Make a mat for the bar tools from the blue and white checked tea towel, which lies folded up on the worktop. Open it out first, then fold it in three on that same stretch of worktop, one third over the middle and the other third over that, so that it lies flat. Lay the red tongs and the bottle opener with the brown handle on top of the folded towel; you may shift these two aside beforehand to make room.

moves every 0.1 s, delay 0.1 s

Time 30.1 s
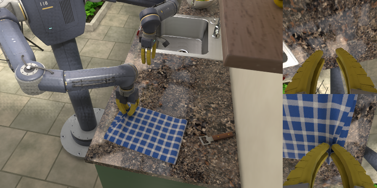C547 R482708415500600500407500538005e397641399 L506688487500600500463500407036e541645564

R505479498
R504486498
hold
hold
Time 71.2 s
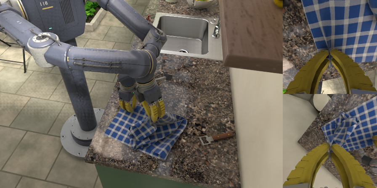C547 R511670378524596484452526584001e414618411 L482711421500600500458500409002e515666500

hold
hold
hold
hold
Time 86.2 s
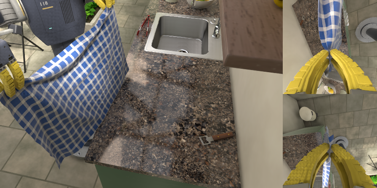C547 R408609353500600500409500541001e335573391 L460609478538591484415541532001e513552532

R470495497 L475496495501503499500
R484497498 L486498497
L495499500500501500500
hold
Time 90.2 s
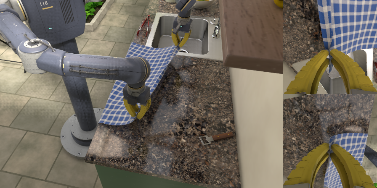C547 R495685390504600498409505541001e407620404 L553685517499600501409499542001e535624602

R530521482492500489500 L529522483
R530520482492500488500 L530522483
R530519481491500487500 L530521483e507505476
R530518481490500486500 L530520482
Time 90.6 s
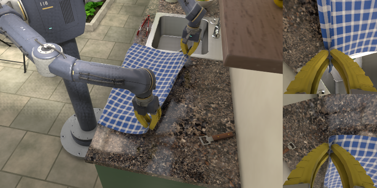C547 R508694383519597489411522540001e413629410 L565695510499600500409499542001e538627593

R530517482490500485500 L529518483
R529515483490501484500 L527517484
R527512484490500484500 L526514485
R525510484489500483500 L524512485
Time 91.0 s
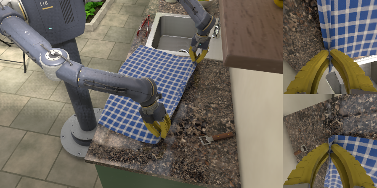C547 R521701377539589476418545536001e416637414 L578703504499600500409499542001e541630582

R525508484489500482500 L523510485
R524506485489500481500e496526503 L523509486
R522505486489500483500 L521508487
R517504488491500486500 L517506489
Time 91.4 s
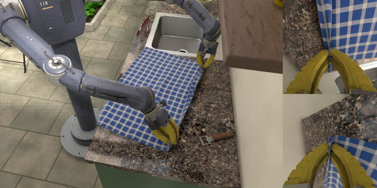C547 R532705371559573465432568528001e416647416 L588708499499600500409499542001e542633572

R510502493494500491500 L510503493
hold
R500499497
hold
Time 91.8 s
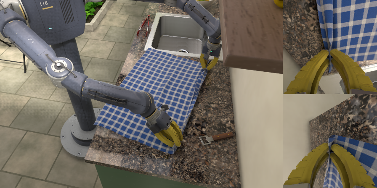C547 R536706369566564460440576523001e416652419 L592709497500600500409500542001e542635566

hold
hold
hold
hold
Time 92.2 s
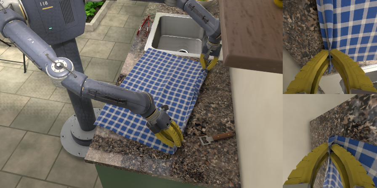C547 R536706369566564460440577522001e416652419 L592709497500600500409500542001e542635566

hold
hold
hold
hold
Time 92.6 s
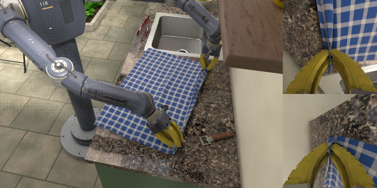C547 R536706369566563460440577522001e416652419 L592709497500600500409500542001e542635566

hold
R500499499500500500517 L500502500500500500520
R500496500500500499540 L501503500500500500540
R500493500 L502502499500500500540
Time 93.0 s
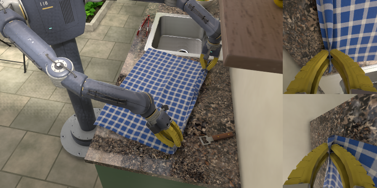C547 R536705369566563460440577522001e416652419 L592709497500600500409500542001e542635566

R499491499 L503500499500500500540
L502500499500500500540
R500498500 L501500499500500500539
L500500499
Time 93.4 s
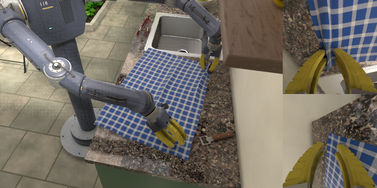C547 R536703369567563460440577522042e415651417 L593710497500600500409500541030e542635565

hold
hold
hold
hold
R495495504502500504500 L500491500
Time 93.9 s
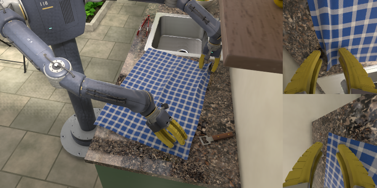C547 R536703369567563460441577522042e415651417 L593710496500600500409500542051e542635565

R489492509505500507500 L501482499500500500497
R483491514507500511500 L504479495500500499500
R478495518510499514500 L507483489499499497494
R475498520511499516500 L510491485498500496500
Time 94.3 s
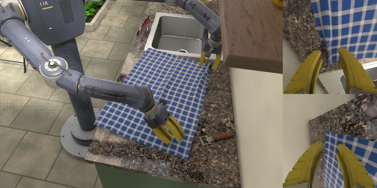C547 R531700372560571464434570527042e412646413 L593703496501600499409501542049e542633565

R473502521512499516500 L512496482497500495496
R474505522512499517500 L514499480498500494500
R474504520512500517497 L513500481498500494497
R477504519510500515500 L511500482497500494500e500499487
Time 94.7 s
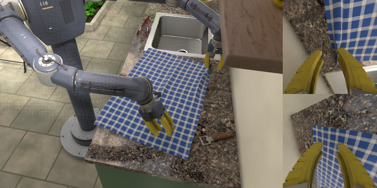C547 R520700381543587477420548535042e411639409 L599701488508600496409508541043e543633559

R481503515509499512500 L510500486498500495500
R489502509506499508500 L506499491499500497500
R496501503502500503500
hold
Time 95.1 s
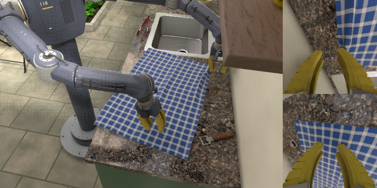C547 R513702387527595488413530539040e412636410 L603701482514599494410515541041e542633554

hold
R500500500
hold
hold
hold
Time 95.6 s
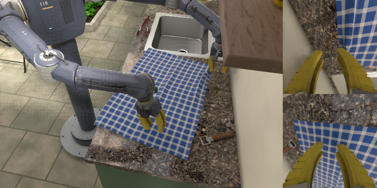C547 R512702387527596488413529540040e412635410 L603701482514599494410516541041e542633554

L495510503500500500484
L491518505
L492520505
L494517502
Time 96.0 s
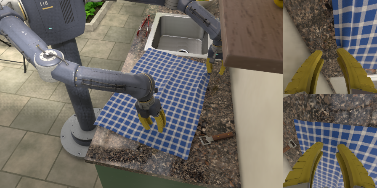C547 R513702387527596488413529540040e412635410 L600706484514599494410516541035e542635556

L497513501
L499510500
L499506500
L500502500
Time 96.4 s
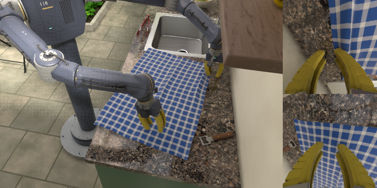C547 R512702387527596488413529540040e412635410 L599711484514599494410516541026e542637557

L504502498
L508502496
L510502495
L511502495
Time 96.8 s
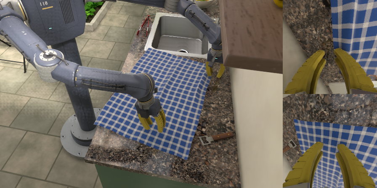C547 R512702387527596488413529540040e412635410 L601711483514599494410515541026e542638555

L512502495
L511502495
L507502497
L503501499
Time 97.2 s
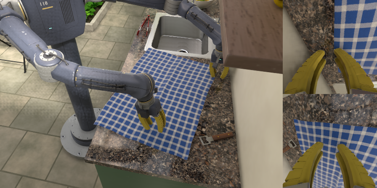C547 R512702387527596488413529540040e412635410 L605711481514599494410515541026e541638549

L501496501
L500490503500500500506
L495483512502500504500
L489481522504500509511
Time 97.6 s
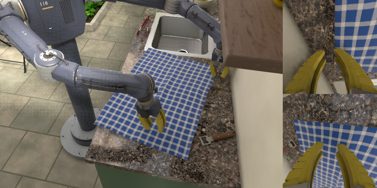C547 R512702387527596488413529540040e412635410 L605708482513599494410514541026e541638549

L489488524504500510500
L491495521504500508500
L494499512503500505500
L498500504
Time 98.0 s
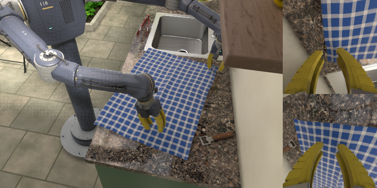C547 R513702387527596488413529540040e412635410 L601703491501600500409501541038e542635554

hold
hold
L501508501
L501516502
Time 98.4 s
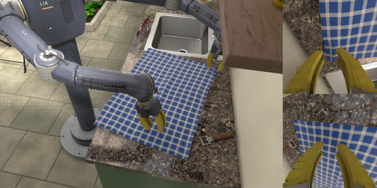C547 R512702387527596488413529540040e412635410 L601704492500600500409500541038e542635554

L501519502
L501515501e499504498
L501511500
L501507500
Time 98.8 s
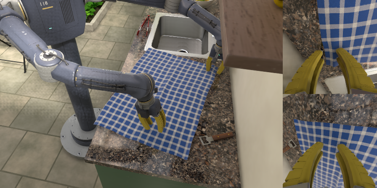C547 R512702387527596488413529540040e412635410 L601711492500600500409500541038e542637553

hold
hold
hold
L500504500500500500461
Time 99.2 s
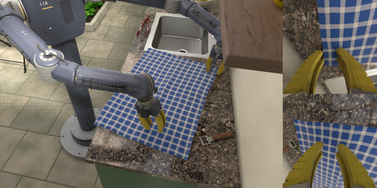C547 R512702387527596488413529540040e412635410 L601711492500600500409500541038e542638552

hold
hold
hold
hold
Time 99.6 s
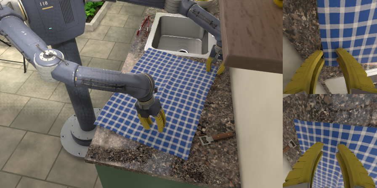C547 R512702387527596488413529540040e412635410 L601711492499600500409499541034e542638552

L501503501
hold
hold
hold
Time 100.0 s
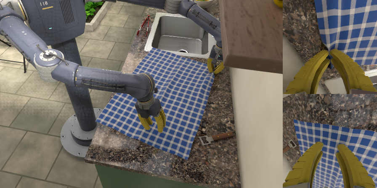C547 R512702387527596488413529540040e412635410 L602712492500600500409499541001e542638552

hold
hold
hold
hold
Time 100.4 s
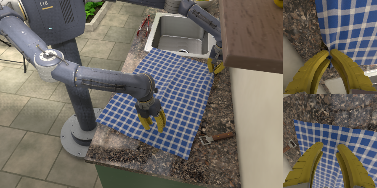C547 R512702387527596488413529540040e412635410 L602712492500600500409500541001e542638552

hold
hold
hold
hold
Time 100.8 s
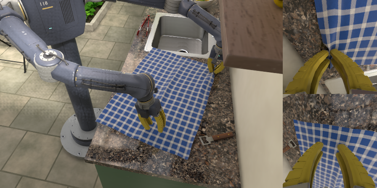C547 R512702387527596488413529540040e412635410 L602712492500600500409500541001e542638552

hold
hold
hold
hold
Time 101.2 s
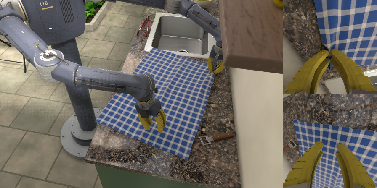C547 R512702387527596488413529540040e412635410 L602712492500600500409500541001e542638552

hold
hold
hold
hold
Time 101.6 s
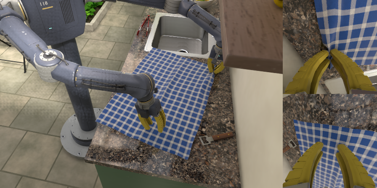C547 R512702387527596488413529540040e412635410 L602712492500600500409500541001e542638552

hold
hold
hold
hold
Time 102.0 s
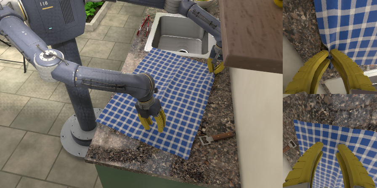C547 R512702387527596488413529540040e412635410 L602712492500600500409500541001e542638552

hold
hold
hold
hold
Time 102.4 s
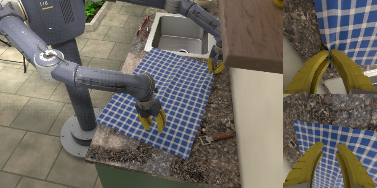C547 R512702387527596488413529540040e412635410 L602712492500600500409500541001e542638552

hold
hold
R503508498
R506515497
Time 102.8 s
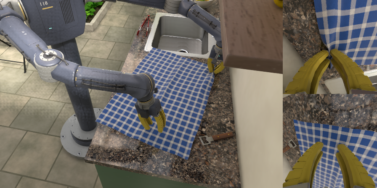C547 R513702387527596488413529540040e412635410 L602712492500600500409500541001e542638552

R506517498 L500501500
R502513499
R500509500 L500499500
R500506500 L500498500
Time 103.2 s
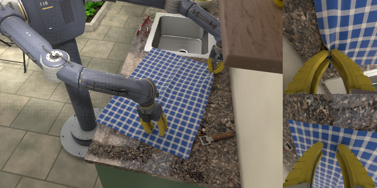C547 R514708386527596488413529540040e416639414 L601712492500600500409500541001e542638552

R500503500 L500498500
L500498500
R497501500500501500500 L499498498
R493501501 L498499497500501500500
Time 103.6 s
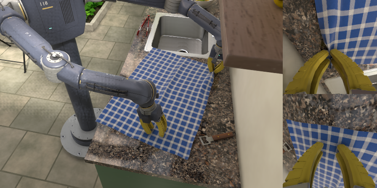C547 R514709386527596488413529540040e416640415 L601711492500600500409500541001e542638552

R487501502500503500500 L496500494500503500500
R482500503500504500500 L495501492500504500500
R478500505500504500500e475502479 L493500490500504500500
R475501506500505500500 L492500490499505500500
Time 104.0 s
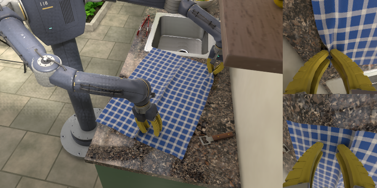C547 R508709387526596486415530543040e409640408 L600711490500600500411500545001e542638552

R474501507501505500500 L492500489499506500500
R473500507501505501500 L492500490500505500500
R474501508501505501500 L491500489500505500500
R474501509501505500500 L491500489500505500500
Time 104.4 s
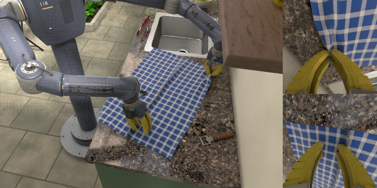C547 R497709390525596485418529550040e398640399 L596711485500600500414500552001e542638551

R474500509500505500500 L490500490500506500500
R474500509500505501500 L490500490500506500500
R475500510501505501500 L491500491500505500500
R475501509501505500500 L491500490500505500500
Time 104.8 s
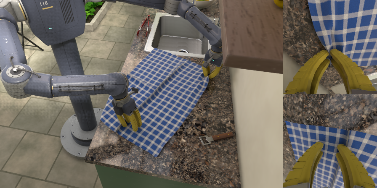C547 R485709394524596482423530556040e388639393 L592711481500600500419500559001e541638549

R475501510500506500500 L490500490500505500500
R475500512500506501500 L489500491500505500500
R476500512501505501500 L490501492500505500500
R476500512501505501500e484503494 L490501491500505500500
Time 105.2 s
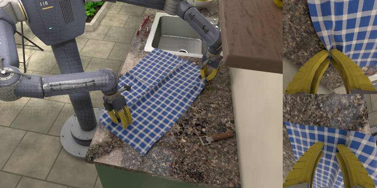C547 R474709399522596481428529562040e380638389 L588711477500600500424500565001e541638548

R479501511500504501500 L490500492500505501500
R483501510500503500500 L492500494500504501500
R488500507500503500500 L494500496499503500500
R491500505 L496500497499502500500
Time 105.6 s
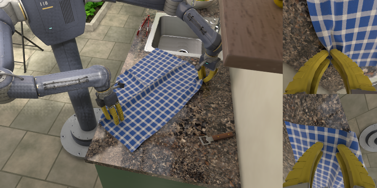C547 R466709403521596480431530567040e374639387 L584711473500600500428500569001e541639547

L499500499500501500500
hold
hold
hold
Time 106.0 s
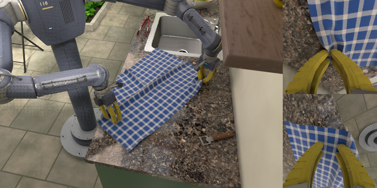C547 R464709404521596479432529567040e372639386 L583711473500600500429500570001e541639547

L500500500
hold
hold
hold
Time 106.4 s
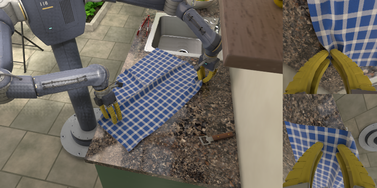C547 R464709404521596479432529567040e372639386 L583711473500600500429500570001e541639547

hold
hold
hold
hold
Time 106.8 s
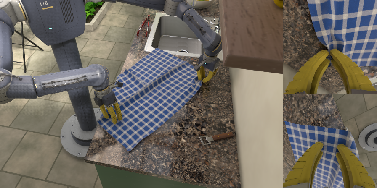C547 R464709404521596479432529567040e372639386 L583711473500600500429500570001e541639547

hold
hold
hold
hold
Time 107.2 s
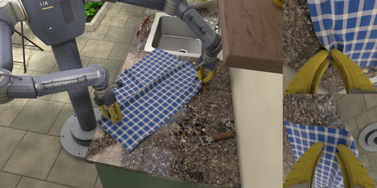C547 R464709404521596479432529567040e372639386 L583711473500600500429500570001e541639547

hold
hold
hold
hold
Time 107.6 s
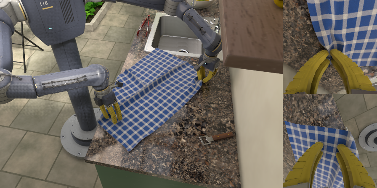C547 R464709404521596479432529567040e372639386 L583711473500600500429500570001e541639547

hold
hold
hold
hold
